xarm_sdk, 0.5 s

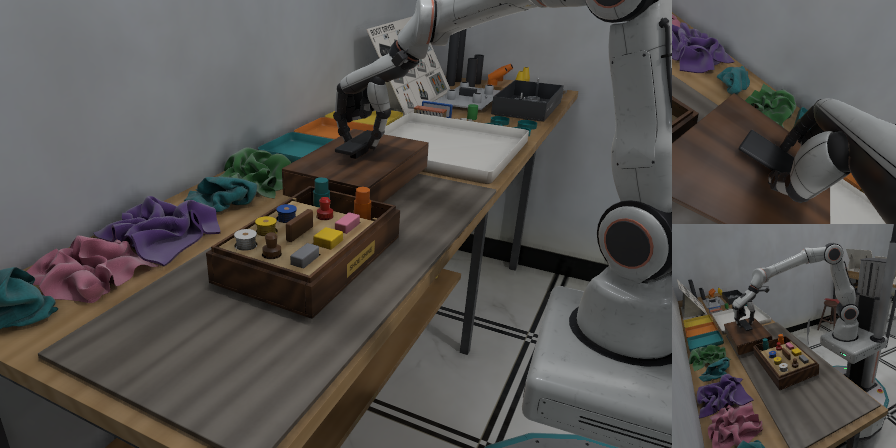R 640 -259 128, 3 0 -100, 100 -7 3, 22, tips 21 37 177, 21 96 178, 9 64 89, -14 60 80, -31 59 73. Camera 150 904 536, 38 -81 -44, -90 -43 1
arm.set_servo_cartesian([639.7, -259.2, 128.0, 178.5, 0.1, 85.9])
arm.set_gripper_position(137)
arm.move_thumb(21.3, 36.6, 176.5)
arm.move_index(21.3, 95.6, 178.1)
arm.move_middle(9.4, 64.4, 89.0)
arm.move_ring(-14.2, 60.4, 79.6)
arm.move_little(-30.8, 59.3, 72.5)

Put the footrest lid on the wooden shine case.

arm.set_servo_cartesian([639.3, -259.1, 151.0, 178.4, 0.1, 85.9])
arm.set_gripper_position(40)
arm.move_thumb(23.6, 61.5, 170.2)
arm.move_index(24.9, 70.6, 171.0)
arm.move_ring(-14.6, 60.4, 79.7)
arm.move_little(-30.0, 58.8, 73.0)
